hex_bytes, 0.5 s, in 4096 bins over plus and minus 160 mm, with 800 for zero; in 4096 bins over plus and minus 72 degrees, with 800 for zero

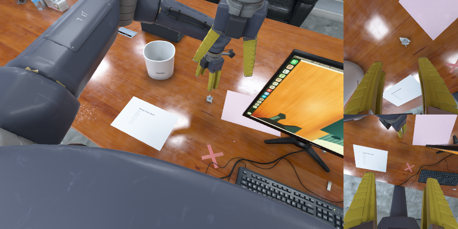R 140 299 336, 0 100 0, 92 0 -39, 110. L 166 566 521, 0 100 -1, 45 0 -89, 83. Camera 718, 0 86 51, 100 0 0

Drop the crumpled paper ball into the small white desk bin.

80080180080080080000097C90AA88800800800413
